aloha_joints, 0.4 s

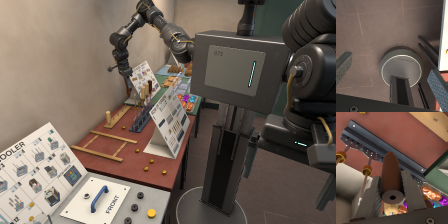R joints 42 127 -89 112 -55 13 101, 32 -670 275, -17 6 -98, -39 -92 1, 28. L joints 129 21 -129 85 -71 38 147, 581 252 465, 0 0 -100, 0 -100 0, 110. Torso joints 837. Camera 917 219 747, -74 -48 -47, -56 83 3
[2.250, 0.368, -2.245, 1.478, -1.245, 0.659, 2.573, 1.00, 0.740, 2.212, -1.549, 1.956, -0.961, 0.223, 1.763, 0.26, 0.837]

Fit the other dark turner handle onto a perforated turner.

[2.249, 0.365, -2.245, 1.475, -1.245, 0.660, 2.573, 1.00, 0.731, 2.385, -1.382, 2.168, -1.064, 0.356, 2.161, 0.00, 0.837]
